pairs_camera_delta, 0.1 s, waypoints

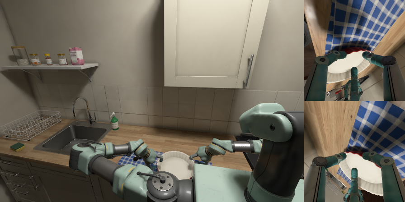R 295 384 914, -27 59 76, -41 65 -64, 45, tips 0 -31 146, 27 15 146, -27 16 147. L 26 400 901, 40 62 67, -53 -44 72, 46, tips 0 31 146, 27 -15 147, -27 -16 147. Camera 786, -3 -93 -37

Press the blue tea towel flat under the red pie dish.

R: position x=+41 y=-70 z=-29 rotation rx=-0.2 ry=-0.4 rz=+0.1 grip=+1 thumb thumb_x=+0 thumb_y=+0 thumb_z=+0 index index_x=+1 index_y=+0 index_z=+0 middle middle_x=+0 middle_y=+0 middle_z=+0 | L: position x=-41 y=-63 z=-37 rotation rx=-0.1 ry=+0.1 rz=+0.0 grip=+1 thumb thumb_x=+0 thumb_y=+1 thumb_z=+1 index index_x=+0 index_y=+0 index_z=+0 middle middle_x=-1 middle_y=+0 middle_z=+0
